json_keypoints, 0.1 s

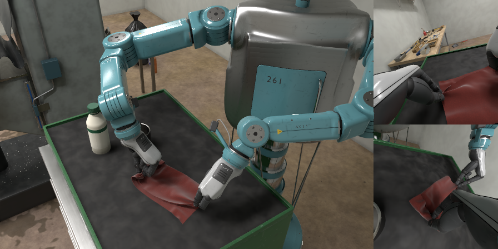R 444 -366 23, -7 -25 -97, 27 93 -26, 0, tips 14 37 124, 16 53 126, 6 44 65. L 520 -193 31, -8 -33 -94, -97 24 0, 0, tips 17 -39 126, 19 -52 126, 7 -45 63. Camera 1059 -100 687, -78 -18 -61, -23 97 0
{"right": {"points": [452.8, -335.2, 138.4, 441.6, -374.8, 25.2, 447.1, -356.3, 20.0], "thumb": [13.8, 36.5, 124.4], "index": [16.4, 52.6, 125.6], "middle": [6.3, 44.3, 65.4]}, "left": {"points": [529.0, -153.1, 143.7, 510.0, -190.6, 30.8, 529.4, -195.4, 30.9], "thumb": [16.9, -38.5, 125.5], "index": [18.7, -52.2, 126.0], "middle": [6.6, -44.9, 62.7]}}

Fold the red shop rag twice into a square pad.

{"right": {"points": [451.5, -338.6, 139.4, 438.4, -384.9, 28.1, 447.8, -352.9, 19.1], "thumb": [14.8, 25.5, 124.4], "index": [14.4, 68.6, 125.6], "middle": [6.3, 44.7, 71.5]}, "left": {"points": [529.1, -153.0, 143.7, 510.1, -190.6, 30.9, 529.5, -195.4, 31.0], "thumb": [16.4, -53.7, 120.5], "index": [19.3, -38.2, 121.1], "middle": [6.7, -44.9, 62.6]}}
